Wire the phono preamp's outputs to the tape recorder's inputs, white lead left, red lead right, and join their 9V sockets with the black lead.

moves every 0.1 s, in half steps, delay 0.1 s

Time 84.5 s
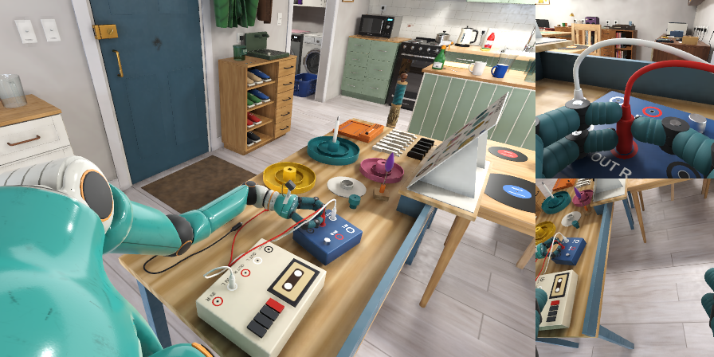C532 R564545258534559573581522445126t500425646i512574647m488574647e532551154 L547635417593508463463501407010t500515629i512488630m488487630e452619377

Lt500506500i500493500
Lt500502499i500498500m500498500
Lt500500499
Lt500499500
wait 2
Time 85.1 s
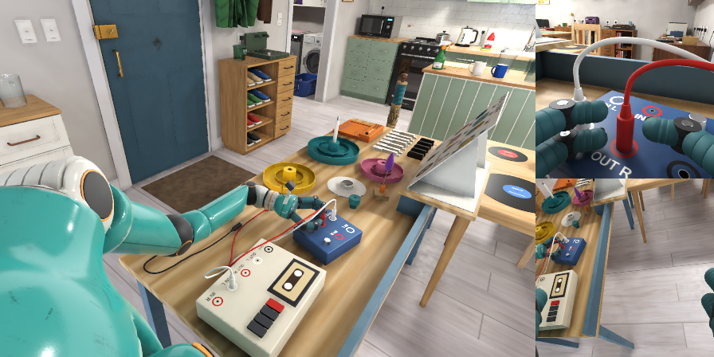C532 R564545259534559573581522445126t500425646i512574647m488574647e532551154 L547635417593508463463501407024t500521629i512480631m488480630e452619377

L476494509
L451488518
L434480525
L430474527503502500500
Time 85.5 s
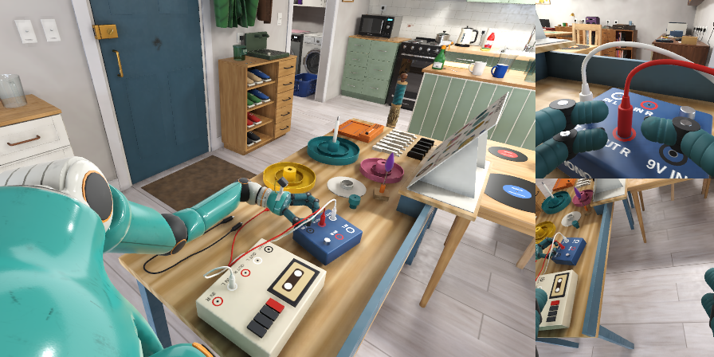C532 R564545259534559573581522445126t500425646i512574647m488574647e532551154 L538633421593508463463501407024t500521629i512480631m488480630e446618378

L444474521512510504500
L465472514524516508500
L476468512532520511500
L476464512536524512500
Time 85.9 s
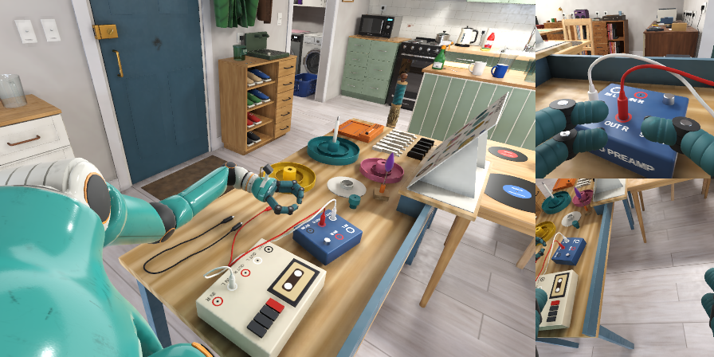C532 R564545259534559573581522445126t500425646i512574647m488574647e532551154 L529627424589517458455511411024t500521629i512480631m488480630e441615383

L477460510539526512500
L477462508540528513500
L476464505540528513500
L475468506540528513500
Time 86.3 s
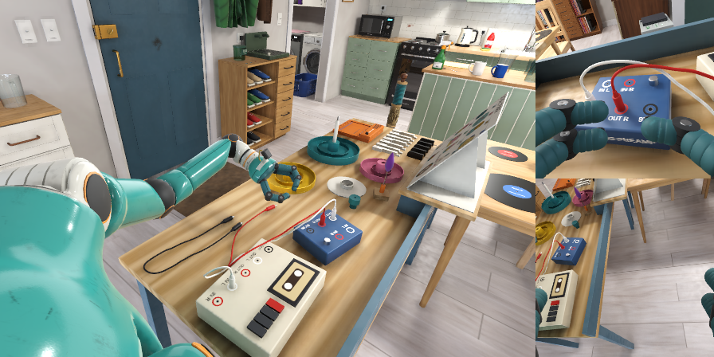C532 R564545259534559573581522445126t500425646i512574647m488574647e532551154 L523620426577539449437531429024t500521629i512480631m488480630e440604391

L472470504539528512500
L470474503539528512500
L469482504540530510500
L470486507540530510500
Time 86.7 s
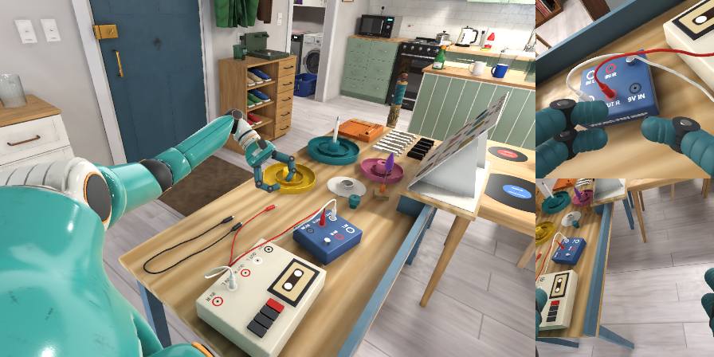C532 R564545259534559573581522445126t500425646i512574647m488574647e532551154 L517614427562560450422543455024t500521629i512480631m488480630e438595397

L470496510539530512500
L472504514537530510500
L477512520538530509500
L482516521538532509500
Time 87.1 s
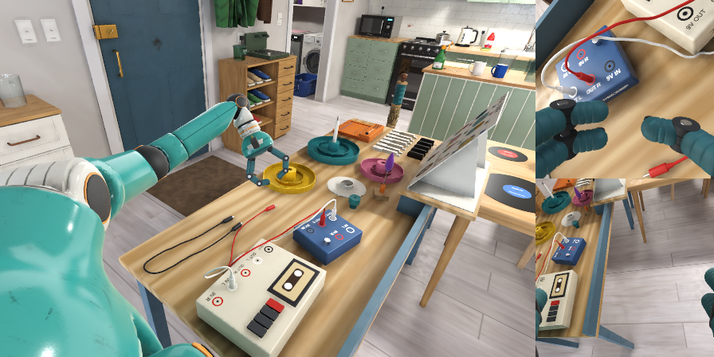C532 R564545259534559573581522445126t500425646i512574647m488574647e532551154 L509615431544580460411545493024t500521629i512480631m488480630e435586400

L484520521537532510500
L488522523537532510500
L489522524537534510500
L493520530534534511500
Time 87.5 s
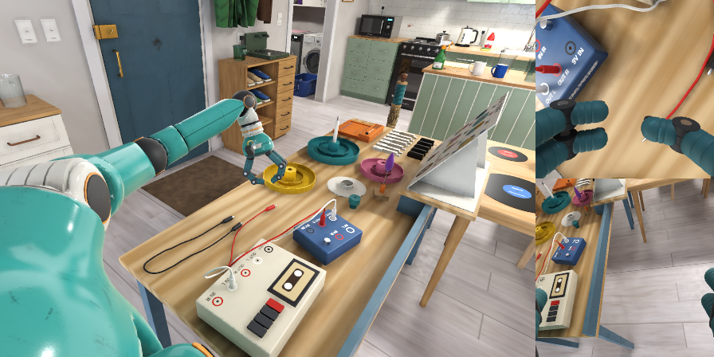C532 R564545259534559573581522445126t500425646i512574647m488574647e532551154 L506619436531591473410537524024t500521629i512480631m488480630e435583401

L498518533533534512500
L501518536533536512500
L505524534532538511500
L508530529530538510500
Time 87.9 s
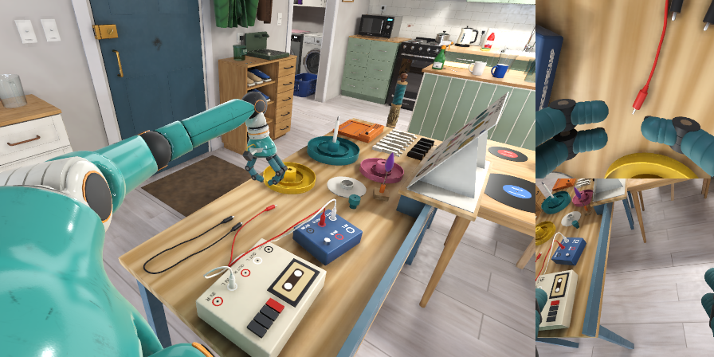C532 R564545259534559573581522445126t500425646i512574647m488574647e532551154 L505624444518598491419520555024t500521629i512480631m488480630e438580402

L506534522526534509500
L503536512522530507500
L501538506516522505500
L499534502510512503500
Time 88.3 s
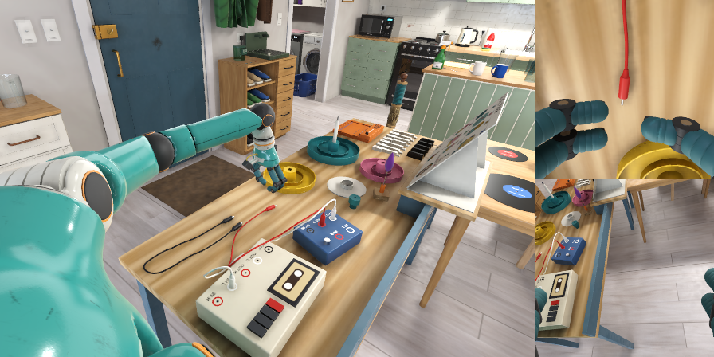C532 R564545259534559573581522445126t500425646i512574647m488574647e532551154 L507631448511599506435503576024t500521629i512480631m488480630e439580402

L499520502504506501500
L500508500
hold
hold
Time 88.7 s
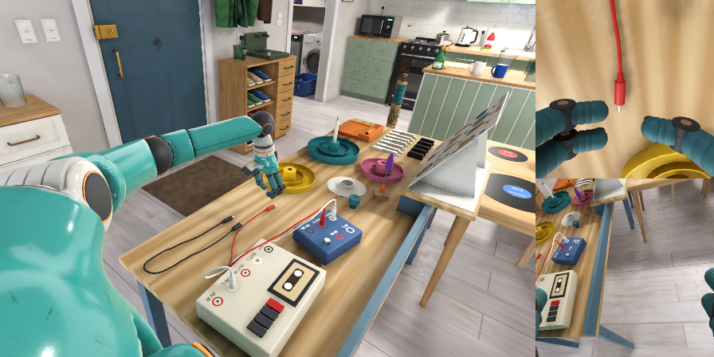C532 R564545259534559573581522445126t500425646i512574647m488574647e532551154 L506635448511599508438500579024t500521629i512480631m488480630e438582401

L504524495
L506548492500498500500
L505554494
L504548498
